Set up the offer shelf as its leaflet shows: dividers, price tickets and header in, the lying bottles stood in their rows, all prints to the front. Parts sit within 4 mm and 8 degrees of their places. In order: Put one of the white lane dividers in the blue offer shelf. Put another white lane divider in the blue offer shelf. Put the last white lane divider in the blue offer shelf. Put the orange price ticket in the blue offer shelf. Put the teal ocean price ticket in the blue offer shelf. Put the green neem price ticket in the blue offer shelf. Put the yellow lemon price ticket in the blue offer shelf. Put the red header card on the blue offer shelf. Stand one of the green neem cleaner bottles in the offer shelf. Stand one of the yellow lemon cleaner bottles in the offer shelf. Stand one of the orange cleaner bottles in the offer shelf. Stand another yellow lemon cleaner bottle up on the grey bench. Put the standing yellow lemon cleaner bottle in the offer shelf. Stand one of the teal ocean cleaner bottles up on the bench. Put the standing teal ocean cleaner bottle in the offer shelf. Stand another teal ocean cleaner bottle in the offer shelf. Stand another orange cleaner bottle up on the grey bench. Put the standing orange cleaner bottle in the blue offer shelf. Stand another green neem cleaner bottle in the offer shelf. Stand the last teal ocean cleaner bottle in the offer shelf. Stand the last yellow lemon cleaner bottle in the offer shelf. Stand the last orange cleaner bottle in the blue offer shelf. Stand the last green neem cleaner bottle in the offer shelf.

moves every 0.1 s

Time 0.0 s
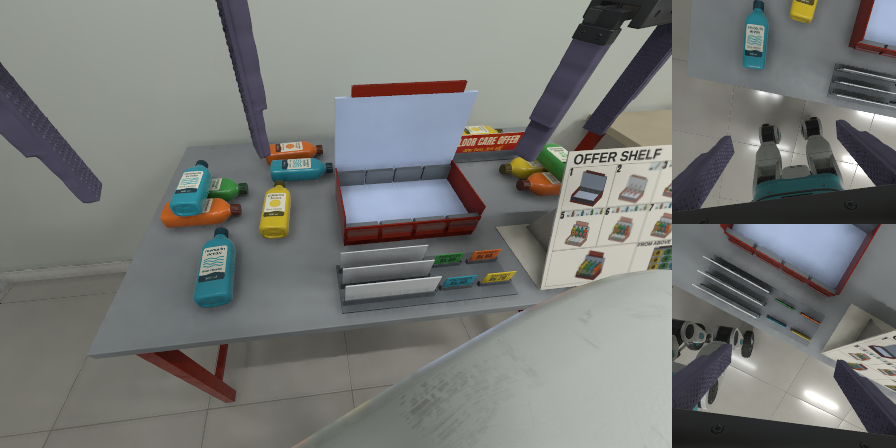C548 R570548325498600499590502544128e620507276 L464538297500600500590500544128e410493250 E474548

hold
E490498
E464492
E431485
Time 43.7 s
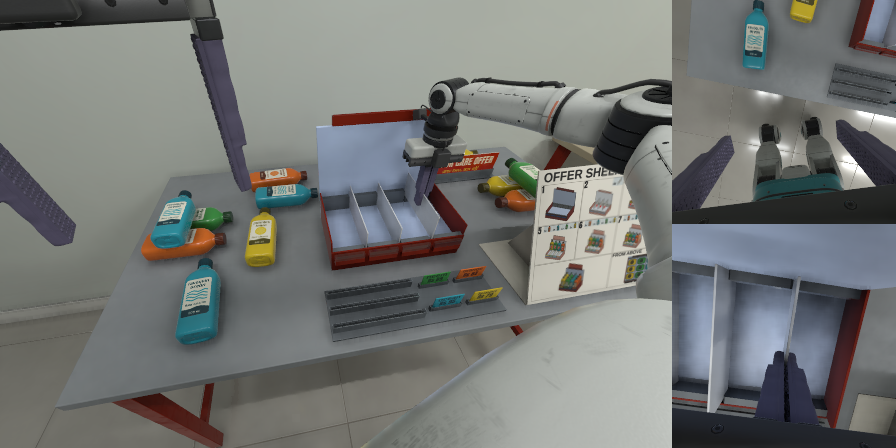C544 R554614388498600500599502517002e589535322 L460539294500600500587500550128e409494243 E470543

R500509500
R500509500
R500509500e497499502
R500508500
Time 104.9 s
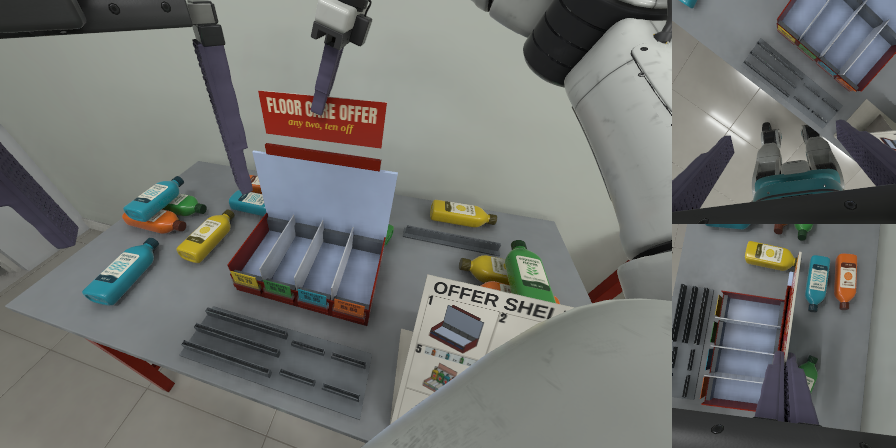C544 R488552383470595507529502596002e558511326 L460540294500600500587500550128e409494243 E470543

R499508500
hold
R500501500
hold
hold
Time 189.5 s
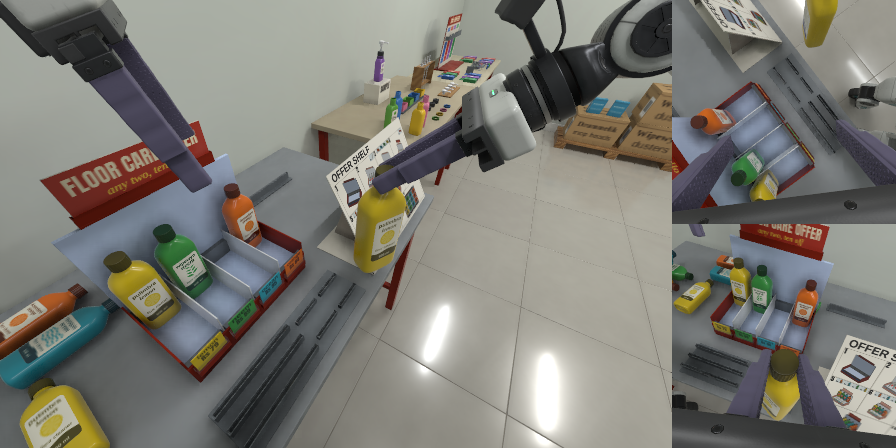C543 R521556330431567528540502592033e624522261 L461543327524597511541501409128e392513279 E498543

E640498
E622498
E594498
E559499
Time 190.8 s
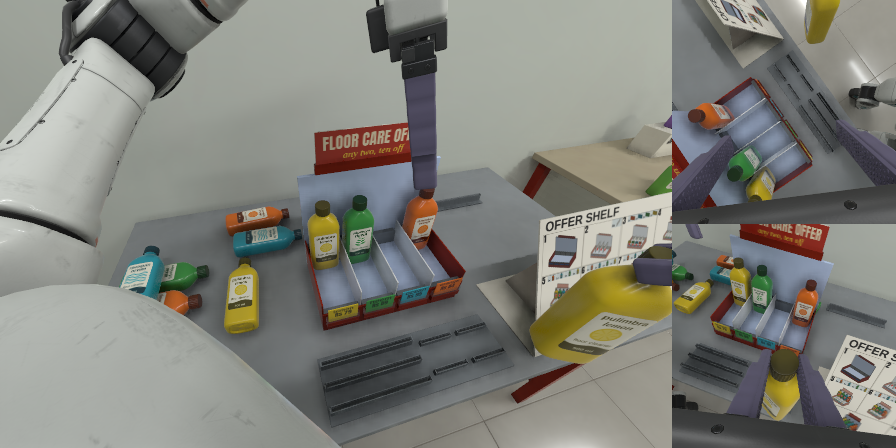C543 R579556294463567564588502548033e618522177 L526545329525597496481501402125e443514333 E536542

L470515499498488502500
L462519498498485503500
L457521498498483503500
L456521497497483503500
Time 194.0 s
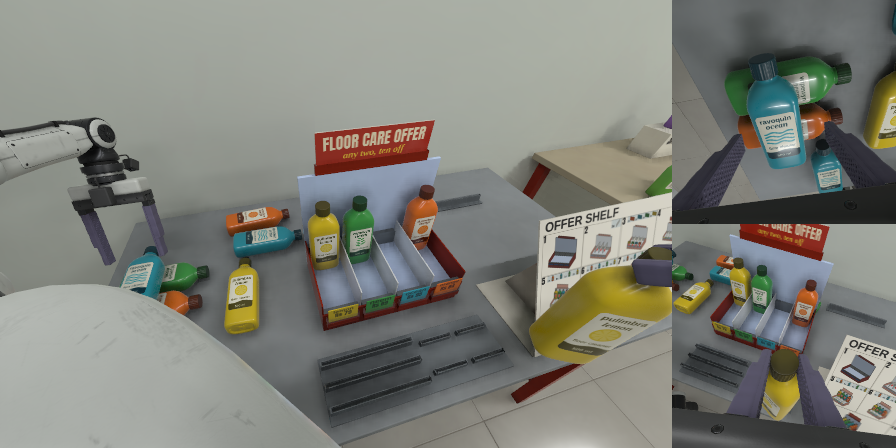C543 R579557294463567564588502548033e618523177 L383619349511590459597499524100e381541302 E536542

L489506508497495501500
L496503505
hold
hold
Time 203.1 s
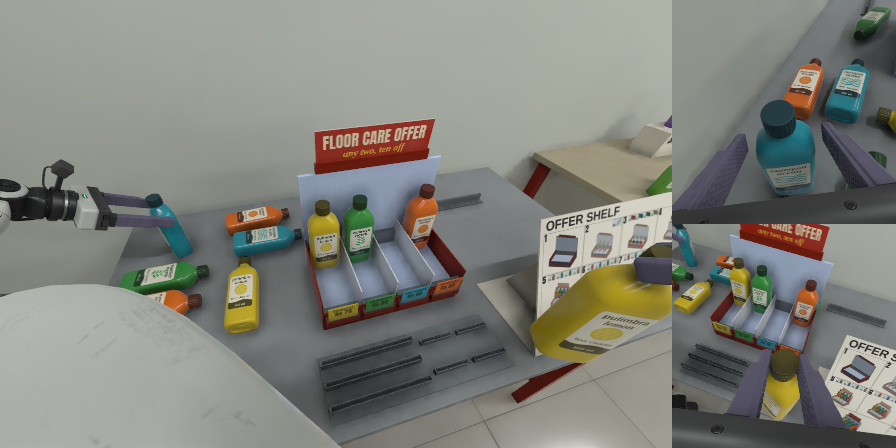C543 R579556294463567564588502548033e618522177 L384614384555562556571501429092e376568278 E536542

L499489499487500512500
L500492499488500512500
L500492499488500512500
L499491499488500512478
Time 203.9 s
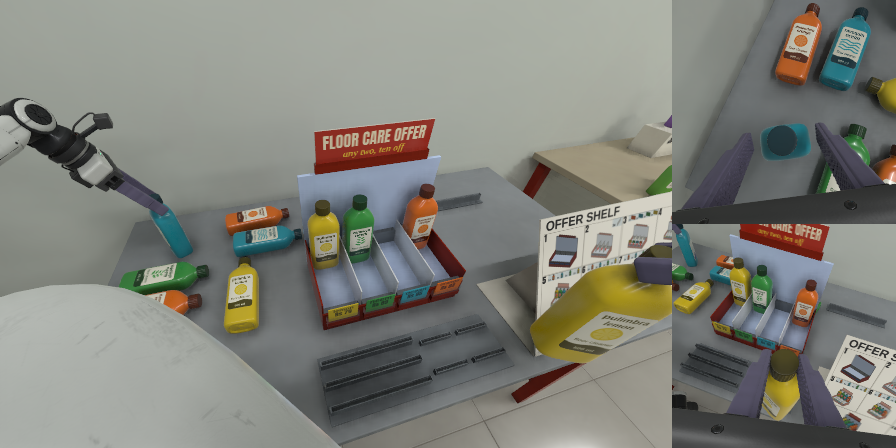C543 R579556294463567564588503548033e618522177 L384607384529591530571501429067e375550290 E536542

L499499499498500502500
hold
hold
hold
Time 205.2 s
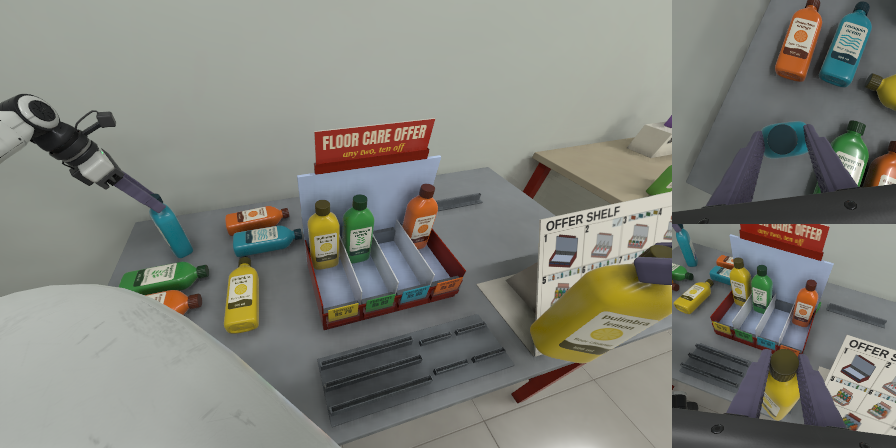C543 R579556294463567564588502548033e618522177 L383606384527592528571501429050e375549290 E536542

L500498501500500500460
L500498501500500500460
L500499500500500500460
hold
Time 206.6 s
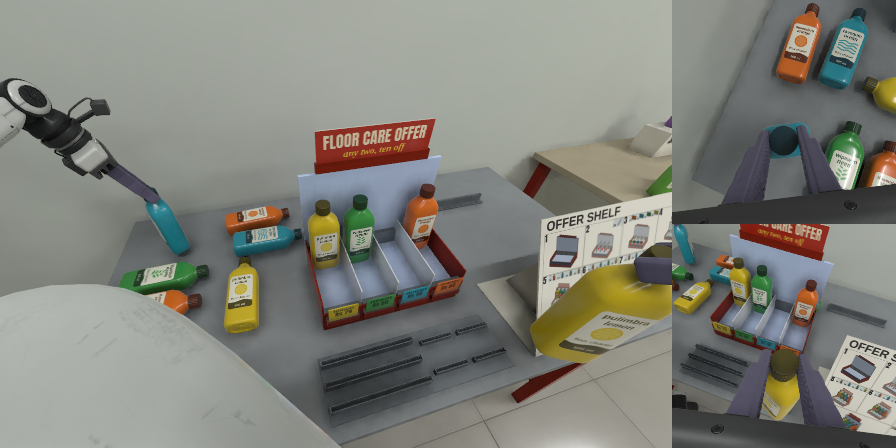C543 R579556294463567564588502548033e618522176 L383599383527592528571500429032e376548291 E536542

L510457496501497500500
L519458493501496499500
L529465489501495499500
L537473486501494499500e498505494
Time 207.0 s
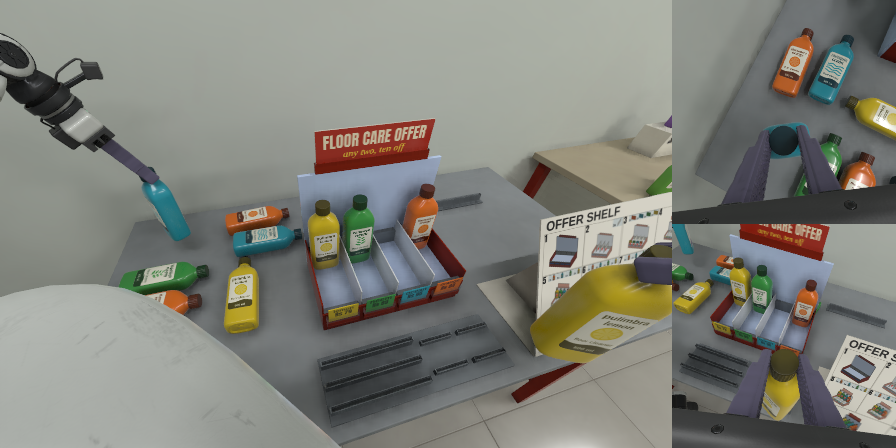C543 R579556294463567564588502548033e618522176 L393583380524592530576501435032e375547290 E536542

L541477485500493499500
L543480484500493499500
L543486481500492499500
L544489480500491499500
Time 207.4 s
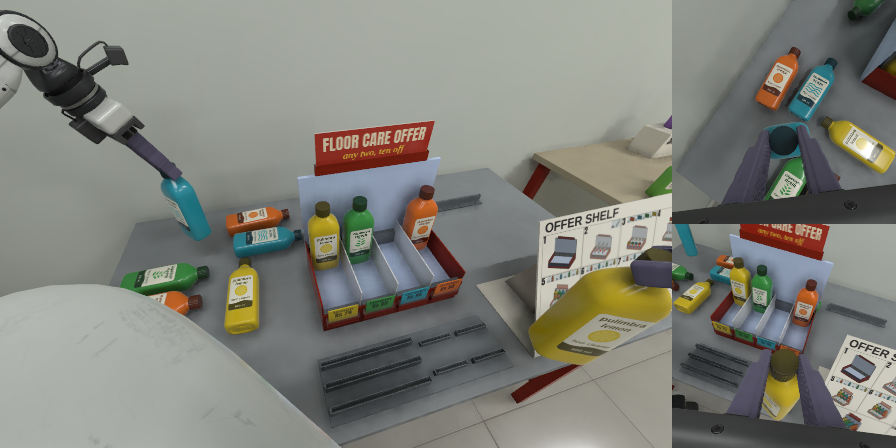C543 R579557294463567564588503548033e618523176 L411577373521592533583501445032e374549288 E536542

L544492479500491499500e500502501
L544493478500491499500
L543494478500490499500
L543494478500489499500
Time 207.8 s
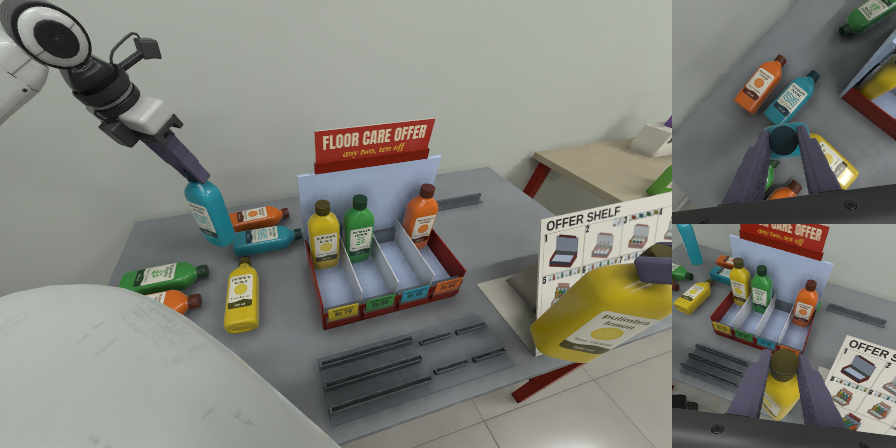C543 R579556294463567564588502548033e618522177 L430574363516592536591501458032e374548289 E536542

L543494478500489500500
L543494479500489500500
L544495479500488499500
L544496478499488499500
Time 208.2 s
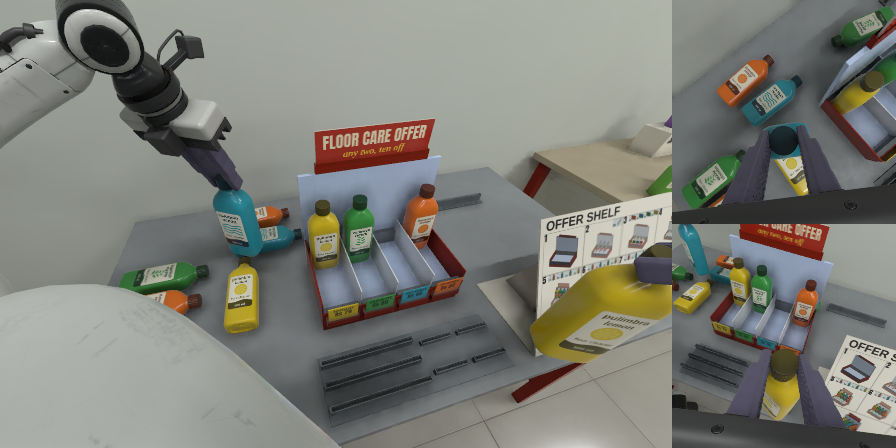C543 R579556294463567564588502548033e618522177 L449572354509592538597501475032e379542299 E536542

L543496478500489499500
L543497478500489499500
L543498478500488500500e535477538
L543498479500489500500
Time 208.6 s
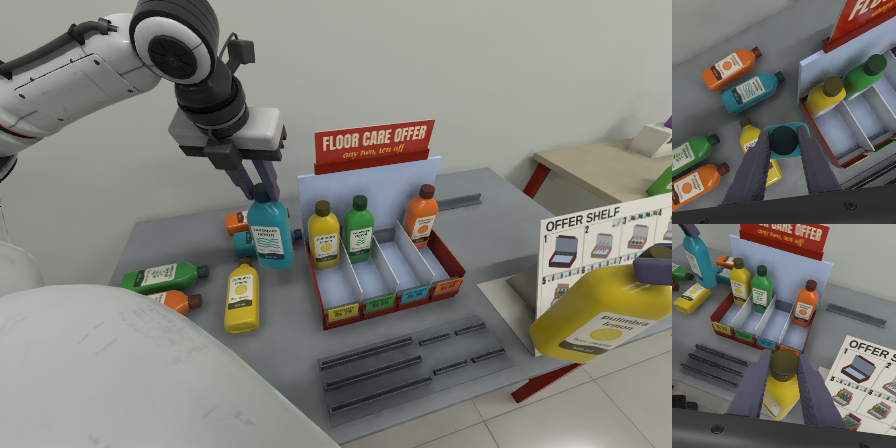C543 R579556294463567564588502548033e618523176 L468572345502592539600502492032e392535315 E536542

L543497483501489499500
L544498487500489499500e551477529
L546497497500490499500
L547497507500491499500
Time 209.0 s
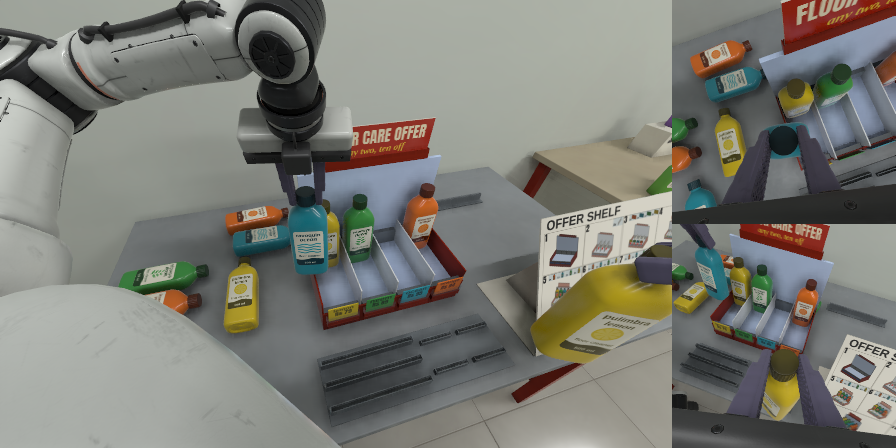C543 R579556294463567564588503548033e618522177 L488571342496592539600501508032e414524328 E536542

L547499510500492499500e551482514
L547499512501492500500e550479508
L547497512501493499500
L547497512501494499500
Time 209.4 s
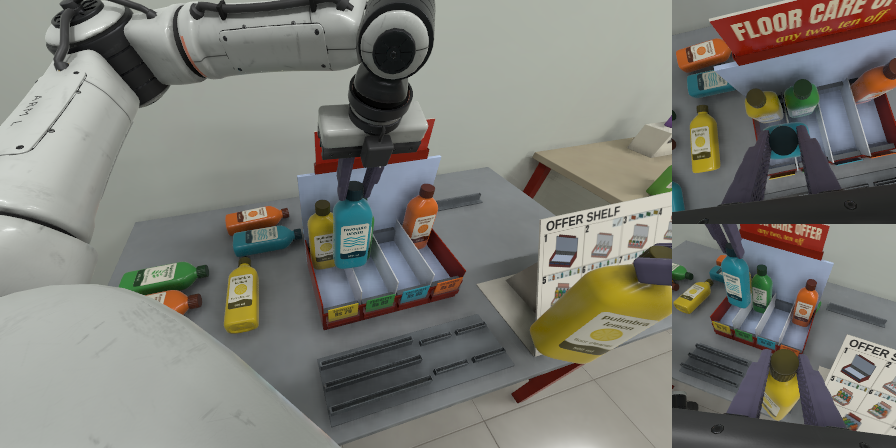C543 R579556294463567564588503548033e618522177 L508572347491592538598501520032e437517333 E536542

L547498513501495499500
L546498513501496499500
L543498514501498499500e541497495
L538499516501499499500
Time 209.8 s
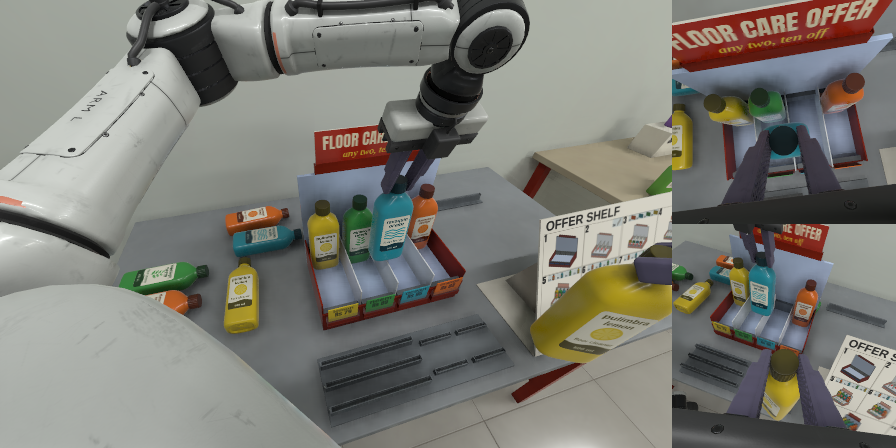C543 R579556294463567564588502548033e618522177 L528572353489592537597501526032e458516332 E536542

L528501517
L518502517
L510501515
L506500509
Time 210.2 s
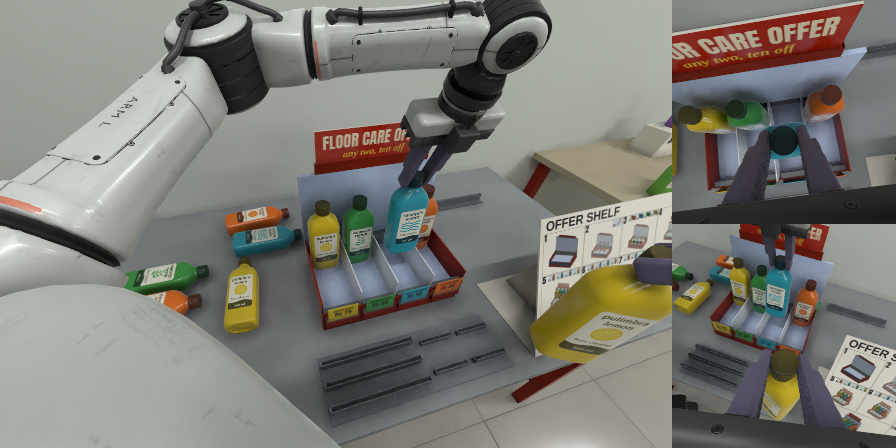C543 R579556294463567564588503548033e618522176 L535573359489592538597501526032e467517330 E536542

L502499504
hold
hold
hold
L498498504
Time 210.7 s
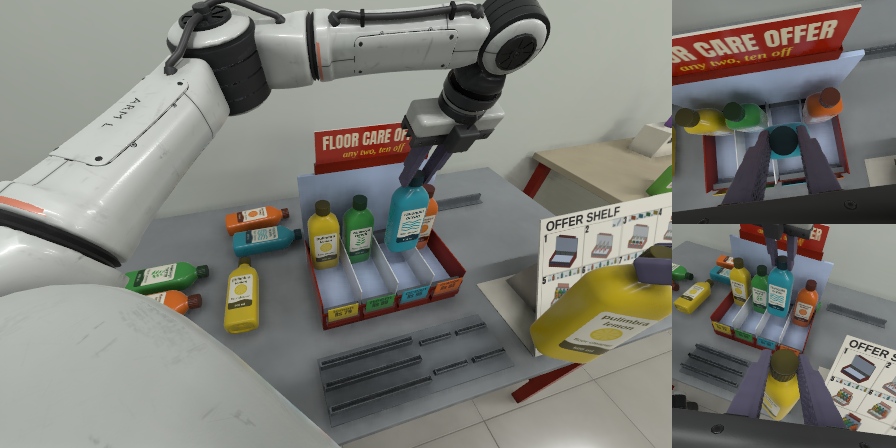C543 R579556294463567564588503548033e618522176 L536574360490592538597500525032e467518330 E536542

L497500510500499501500
L494504518
L492509524e495504503
L491515527
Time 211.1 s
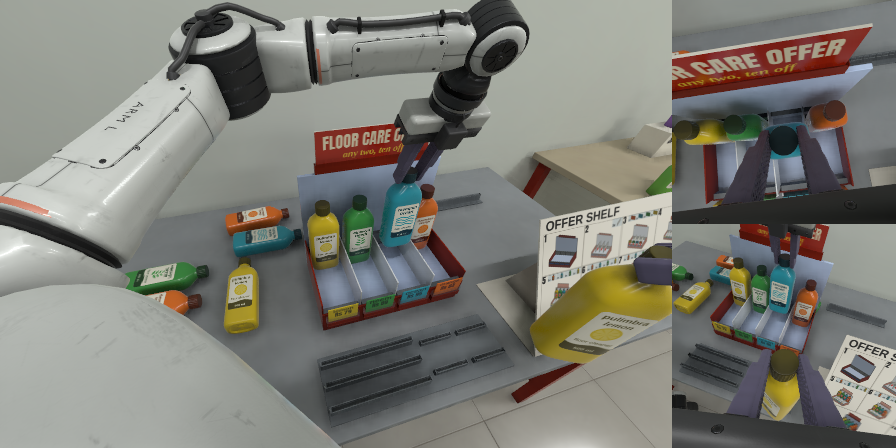C543 R579556294463567564588503548033e618522176 L534576367489592537596501526032e466519331 E536542

L492519524
L496525514
L499528505
L500526500
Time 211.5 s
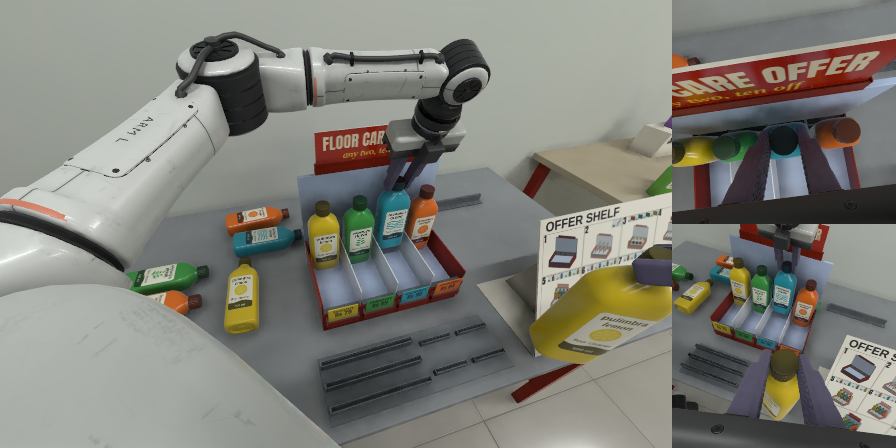C543 R579556294463567564588503548033e618522176 L532588375489592538596501526032e465526333 E536542

L500519500e500507501
L500512500
L499506499
hold
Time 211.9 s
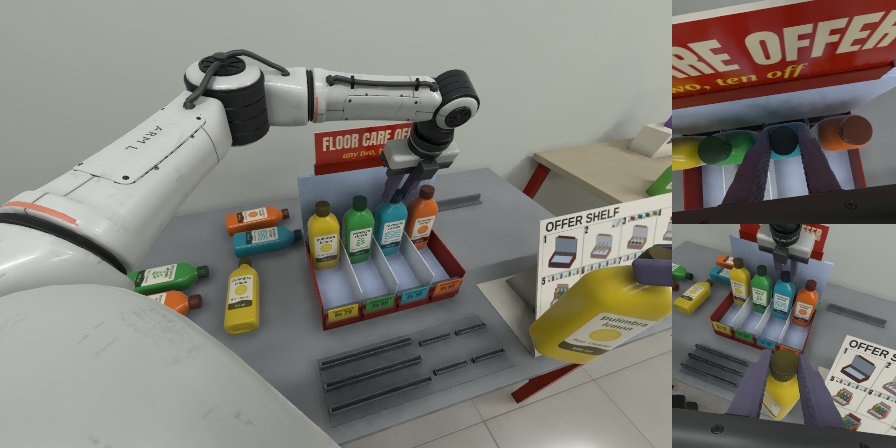C543 R579556294463567564588503548033e618522176 L532595375488592538596501526032e465529334 E536542

hold
L500498499
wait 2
L500498499501500499500
L499499499
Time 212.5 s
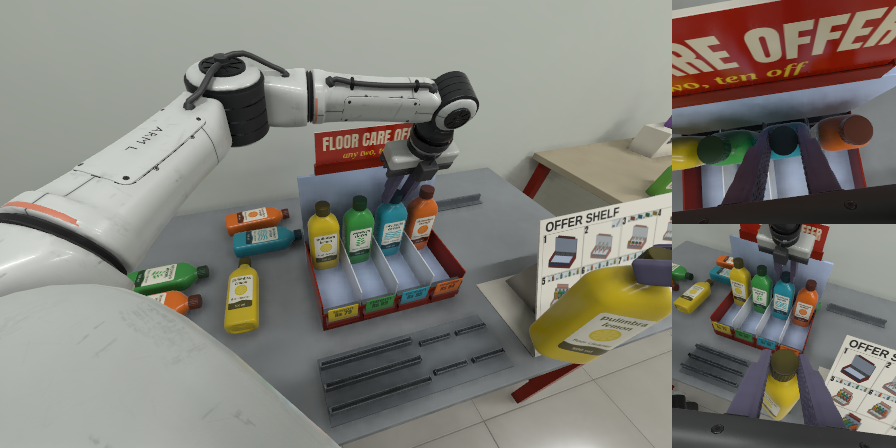C543 R579556294463567564588503548033e618522176 L532595375489592538596501526032e465529334 E536542

L499500499
L500501499
hold
hold
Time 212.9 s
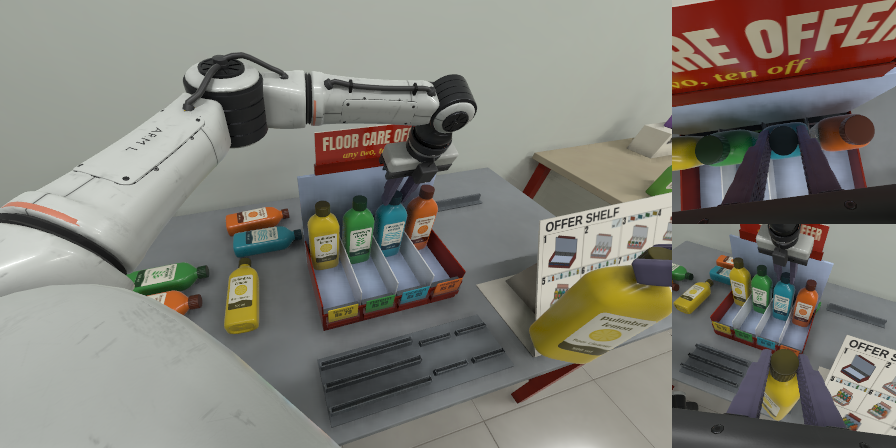C543 R579556294463567564588503548033e618522176 L532596375489592538596500526032e465529334 E536542

hold
L499500500500500500518
hold
hold
hold
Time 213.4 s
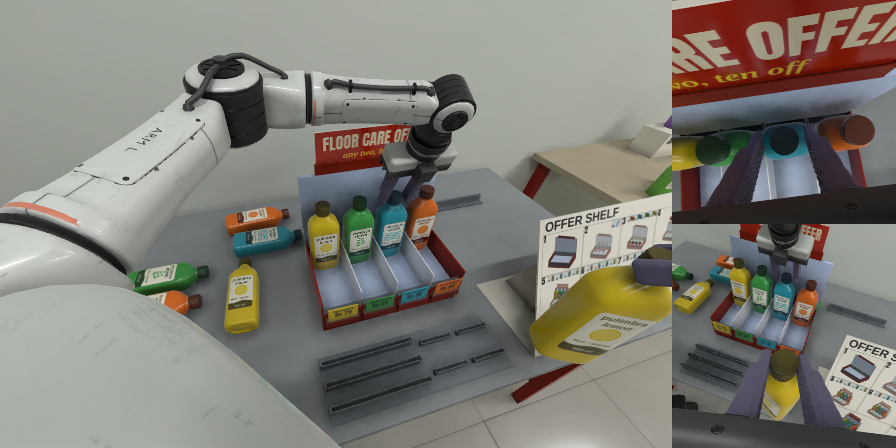C543 R579556294463567564588502548033e618522177 L532596375489592538596500526050e465529334 E536542

hold
hold
L500500499
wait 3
L500495498
L501488495
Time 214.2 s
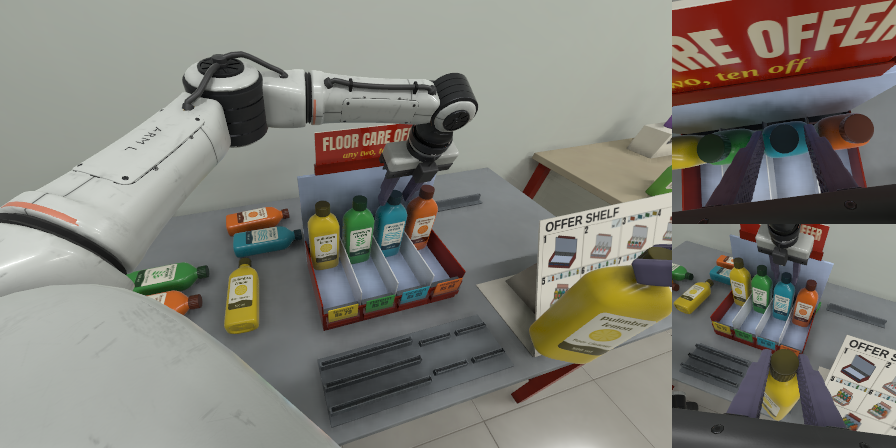C543 R579556294463567564588503548033e618522176 L532595374489592538596501526050e465529334 E536542

L500476489
L496469485499501499500
L481477486e478486502
L467490488
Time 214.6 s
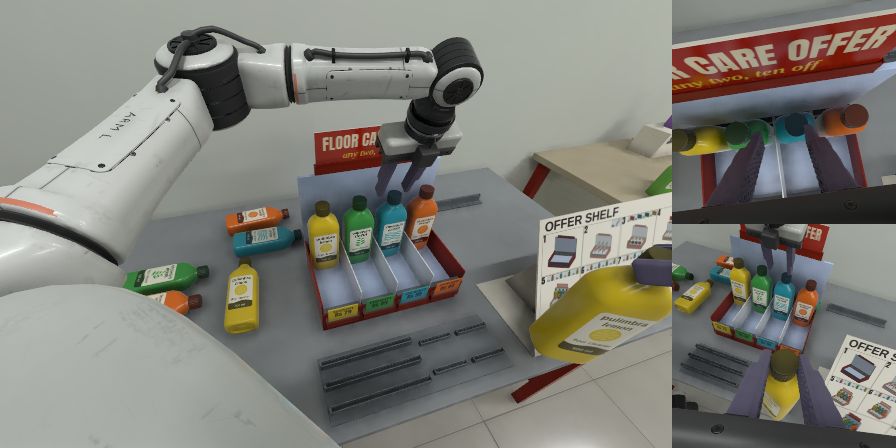C543 R579556294463567564588503548033e618522177 L526585369490592538597500525050e460524334 E536542

L460498489
L459500490
L459500490
L459500490e462499498
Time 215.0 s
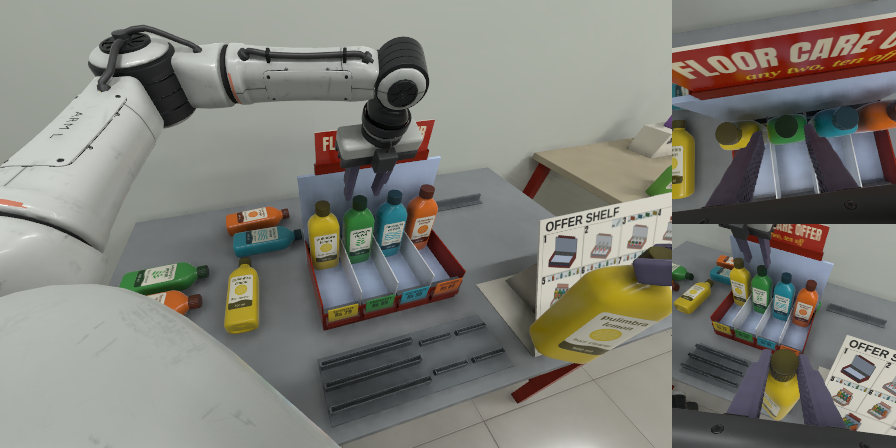C543 R579556294463567564588502548033e618522177 L509584364491592538597499525050e442524335 E536542

L459500490
L461502490
L466510495
L473518501
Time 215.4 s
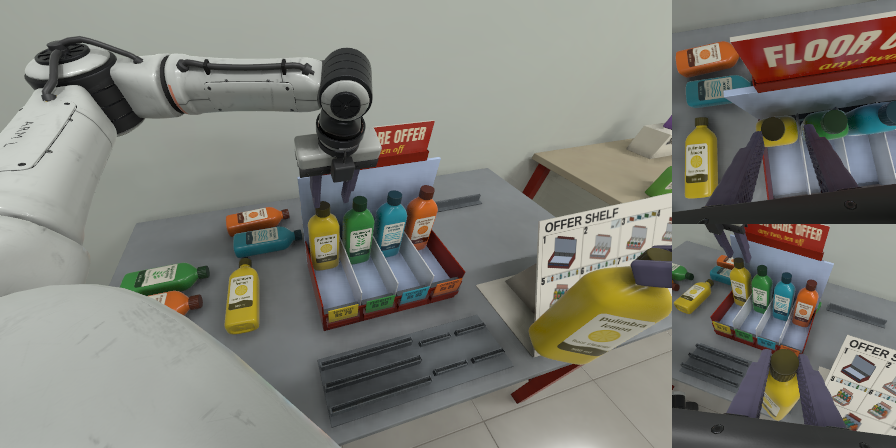C543 R579557294463567564588502548033e618523177 L493588361491592538597499525050e425526333 E536542

L483522506
L493522508
L497517507
L499510504
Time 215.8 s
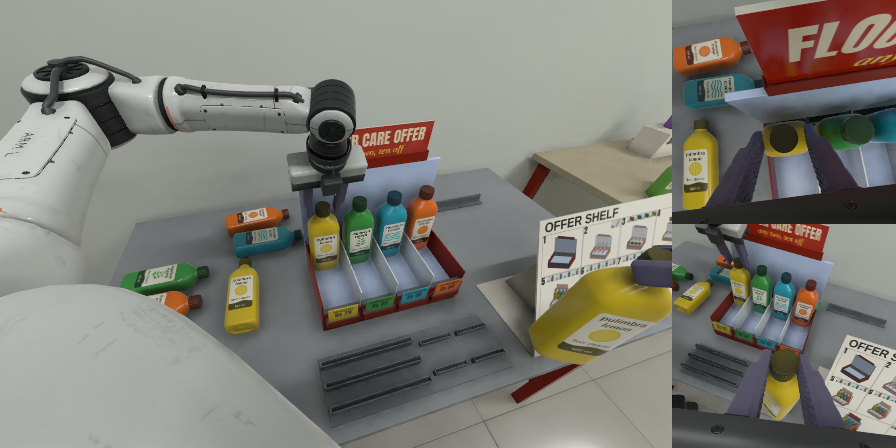C543 R579557294463567564588503548033e618523176 L490596364490592537597500526050e421530332 E536542

hold
hold
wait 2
L500500500500500500460
L500500500500500500460
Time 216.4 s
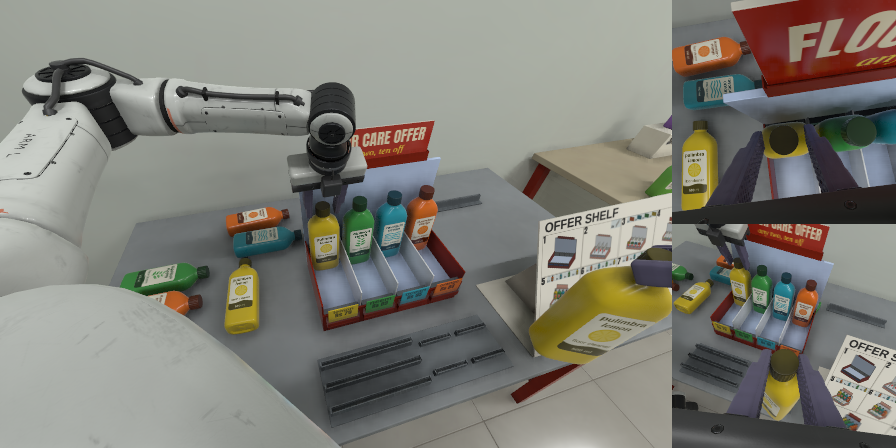C543 R579557294463567564588502548033e618523177 L490596364490592537597500526050e421530333 E536542

L500500500500500500460
L500500500500500500460
L500500499500500500490
L500500499500500500490
L500500500500500500490
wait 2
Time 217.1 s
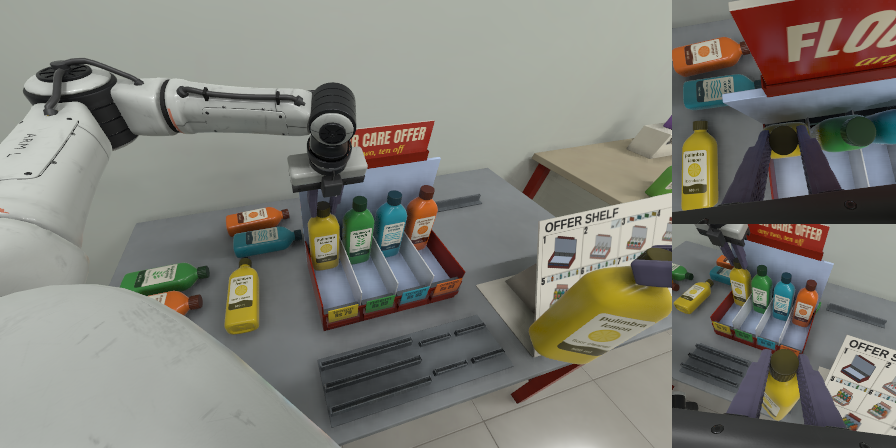C543 R579557294463567564588502548033e618523177 L490596364490592537597500526032e422530333 E536542

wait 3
L500498500
L500496499
L500496498
L501496498
L501498498
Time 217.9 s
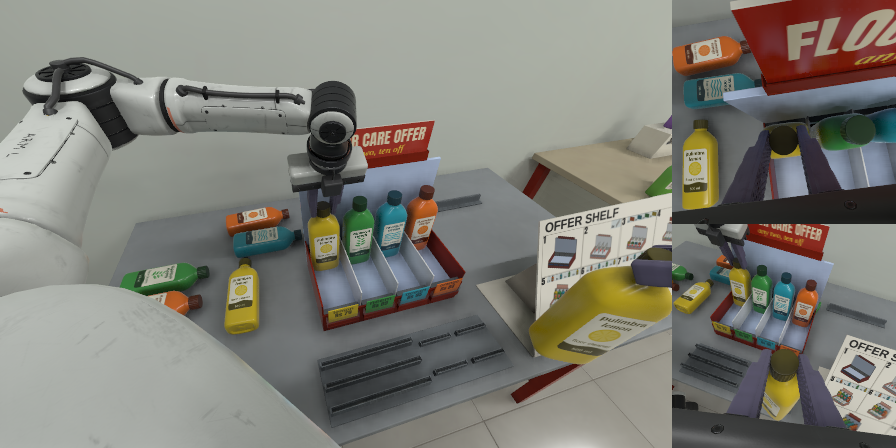C543 R579557294463567564588503548033e618523176 L490596364490592537597500526032e422530332 E536542

L501500499
L500501499
L500500499
L500501499
L500501500
hold
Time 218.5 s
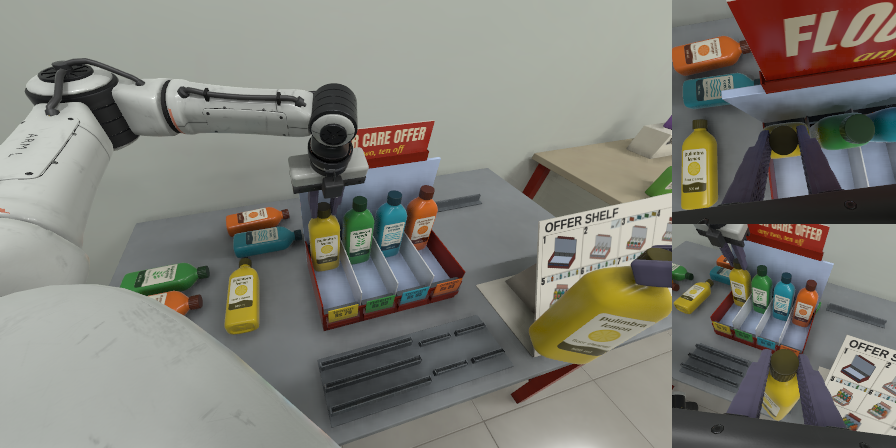C543 R579557294463567564588502548033e618523177 L491597364490592537597500526032e422530333 E536542

hold
L500501500500500500518
hold
hold
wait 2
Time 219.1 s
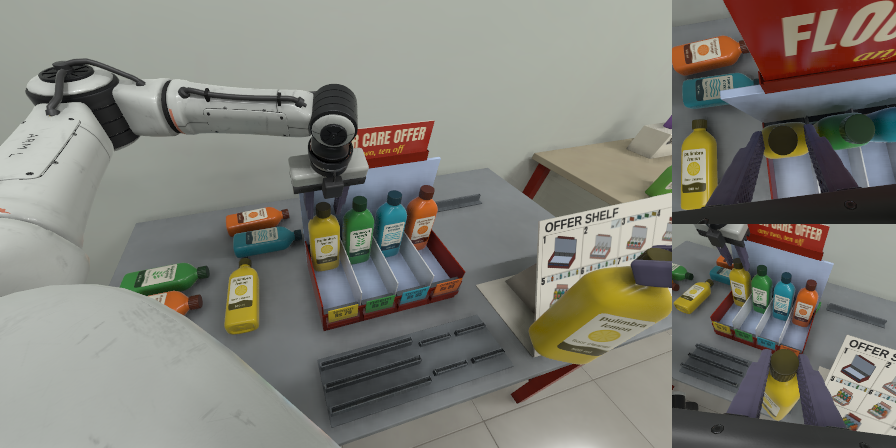C543 R579557294463567564588502548033e618523177 L491597364490592537597500526050e422531333 E536542

hold
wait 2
L500494498
L500488496
L500478492e499489498
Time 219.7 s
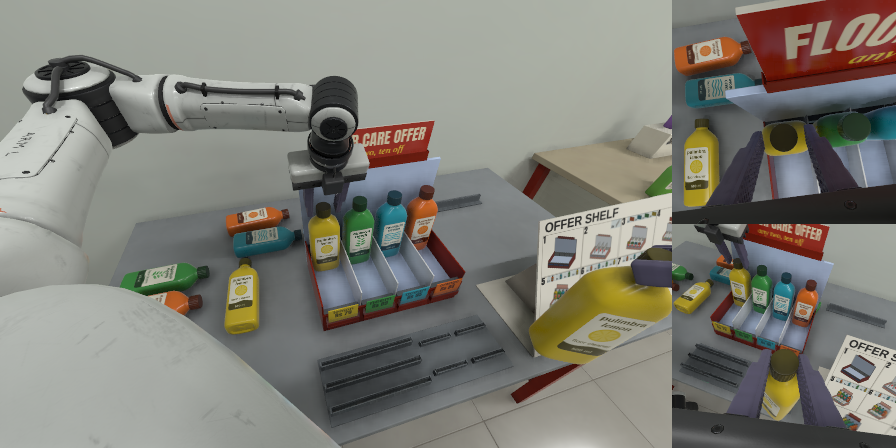C543 R579557294463567564588502548033e618522176 L491593362490592537597500526050e422530333 E536542

L497473488500502500500
L485480487500508499500
L473491489499514498500
L466498491499517498500
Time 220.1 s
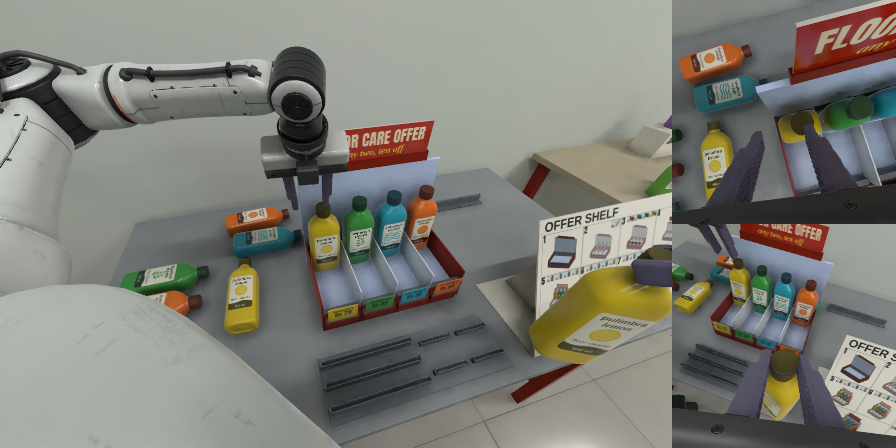C543 R579557294463567564588502548033e618522177 L483586357498593538599498511050e412528328 E536542

L466499491499517498500
L466500491499517498500
L466500491499517498538
L466500490499517498500
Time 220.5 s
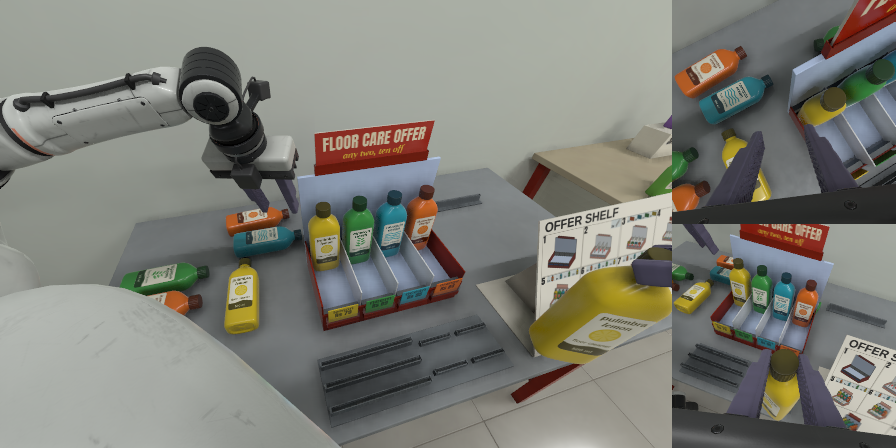C543 R579557294463567564588503548033e618522177 L468586353511593536599494485050e391536314 E536542

L466501490499517498500
L468502492498517498500e472523460
L470505496498517499500
L474508501497516500500
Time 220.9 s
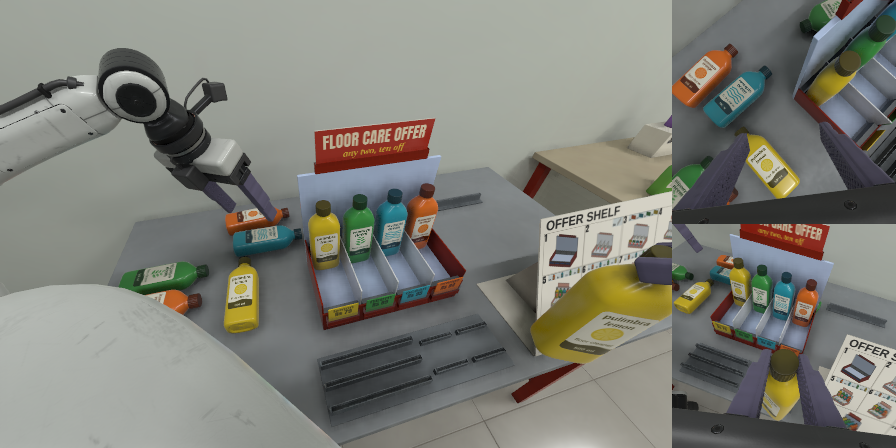C543 R579556294463567564588502548033e618522177 L455586351522593529591491460088e378545296 E536542

L477512505496516501500
L482516509494516501500
L486518513493516502500
L489520516493516503500
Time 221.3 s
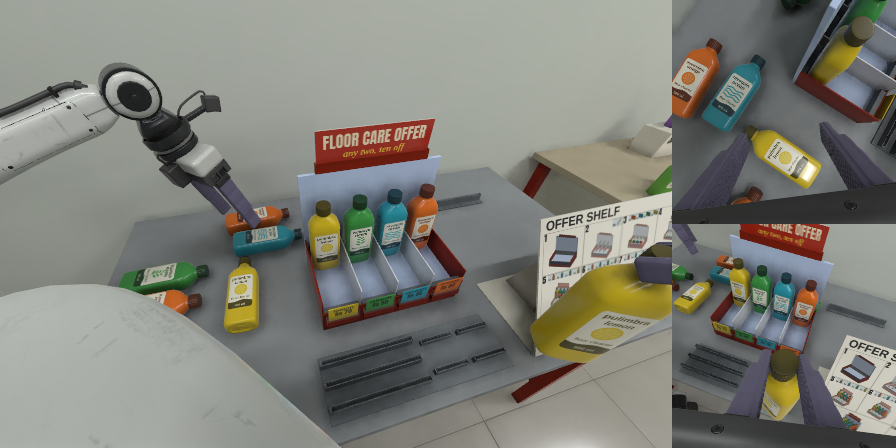C543 R579556294463567564588502548033e618522177 L447593355526595514579487440088e376546293 E536542

L490522518494516503500
L490522519494515503500
L490522519494515503500
L490521519493515503500
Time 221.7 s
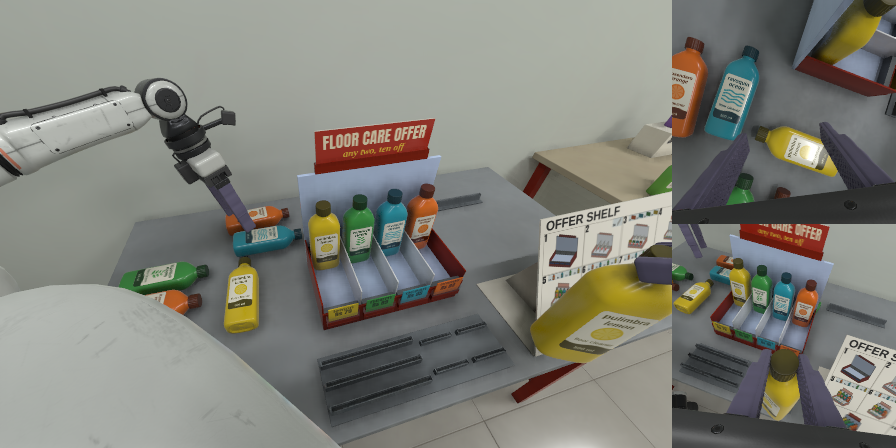C543 R579556294463567564588502548033e618522177 L443603363524597498564483425088e381542303 E536542

L490521519493515503500
L491522519494516503500
L492522519495515504500e527491528
L495523521497514506500
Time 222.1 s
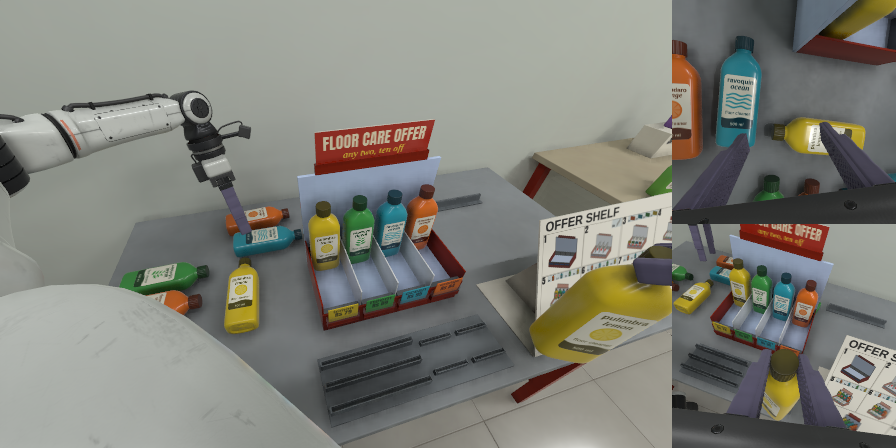C543 R579556294463567564588502548033e618523177 L439614372517597484546477414088e392540315 E536542

Re500500499 L499524522499513509500e535493529
L504524521501512512500
L508520521504510514500
L510521519506509515500
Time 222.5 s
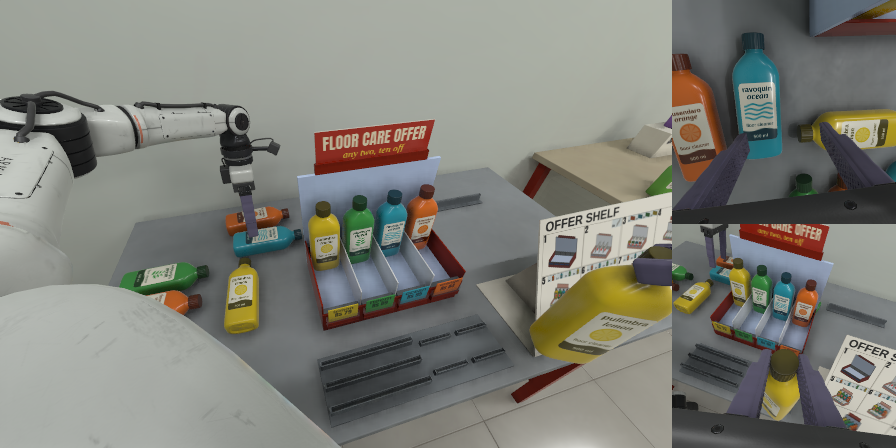C543 R579556294463567564588503548033e618522177 L442623381496599484534486407088e407538327 E536542

L511520518507508515500
L511518516506507513500
L510515514505506511500
L506510510503504508500
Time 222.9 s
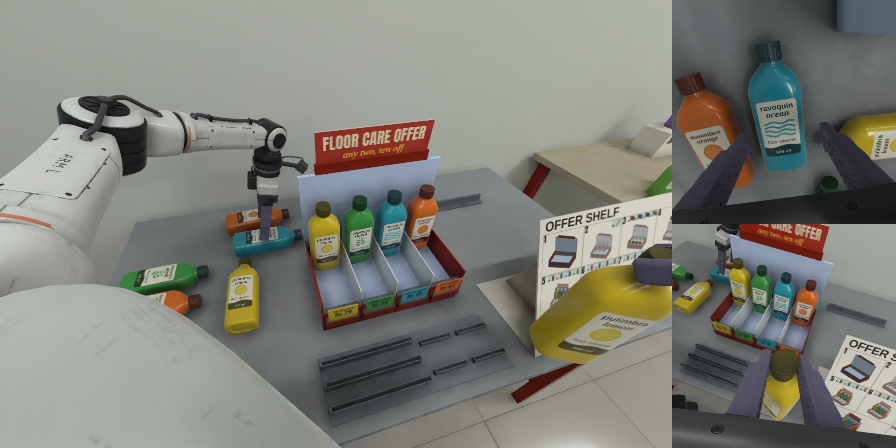C543 R579556294463567564588502548033e618522177 L446631387477597492525499403088e421539333 E536542

L504506506502503504500
hold
L501500501
hold
L500500500500500500500
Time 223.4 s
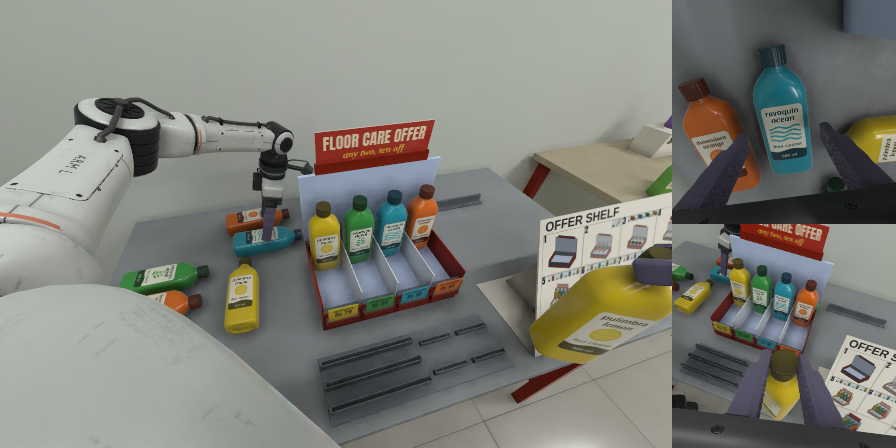C543 R579556294463567564588502548033e618522177 L447632389474596494523500403088e425540334 E536542

L500501500500500501503
L500503500
L501505500
L502511500500499500495
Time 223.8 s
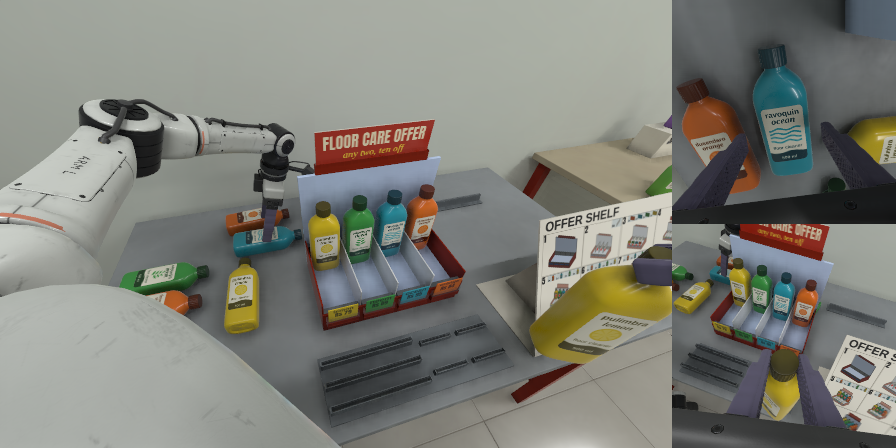C543 R579556294463567564588502548033e618522177 L447633389473596494523500403091e426541335 E536542

L503516500
L504520500
L504522500500500501500e513509502
L502521500
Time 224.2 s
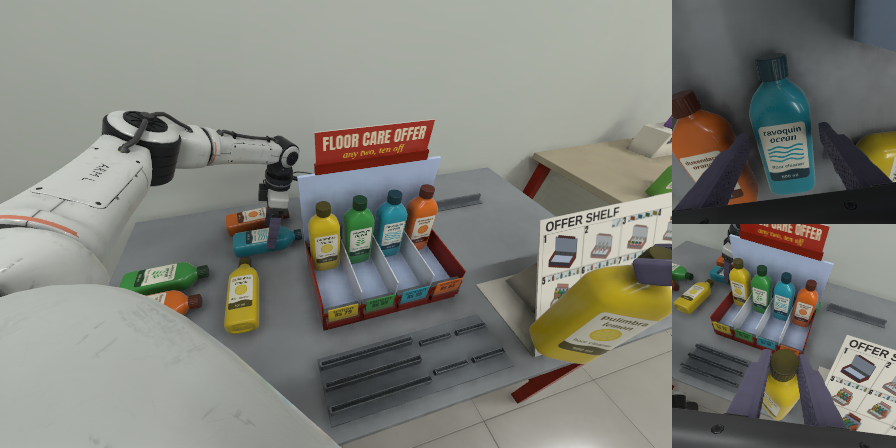C543 R579556294463567564588502548033e618522177 L449641388473596493524500403086e431545335 E536542

L500518500
L498513500
L499507500
L500503500
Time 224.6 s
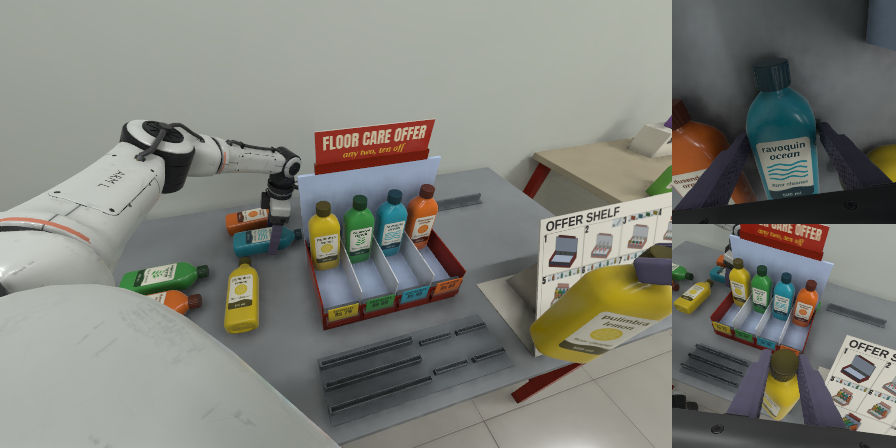C543 R579556294463567564588502548033e618522177 L448647389472596493524500403086e433548336 E536542

hold
hold
L499500500500500500460
L499499500500500500460
L500500499500500500460
